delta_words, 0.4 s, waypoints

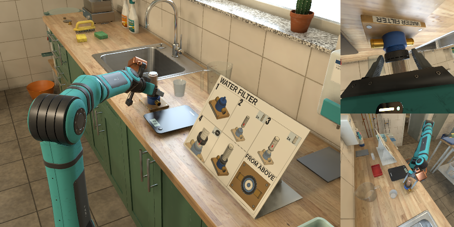R -73 708 1421, 44 58 69, -84 0 54, 76. Base. Camera 771, 0 50 87, 100 0 0

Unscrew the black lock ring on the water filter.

R right 2 near 1 cw 30
